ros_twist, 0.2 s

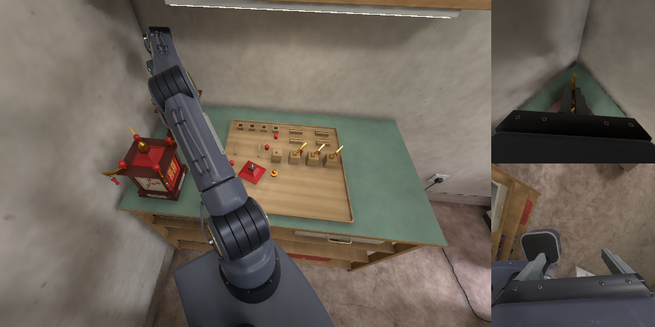R 342 -463 348, 0 0 -100, 0 -100 0, 110. L 78 911 209, -8 45 -89, 98 18 0, 5. Base. Head 62 55. Camera 5 65 723, 27 51 -82, 88 -47 0

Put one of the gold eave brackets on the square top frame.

right_twist: {linear: {x: 0.000, y: 0.000, z: 0.000}, angular: {x: 0.00, y: 0.00, z: 0.00}}
right_gripper: {position: 0.110}
left_twist: {linear: {x: 0.003, y: 0.002, z: -0.018}, angular: {x: 0.00, y: 0.00, z: 0.00}}
left_gripper: {position: 0.000}
cmd_vel: {linear: {x: 0.000, y: 0.000}, angular: {z: 0.00}}
head: {pan: 0.00, tilt: 0.00}
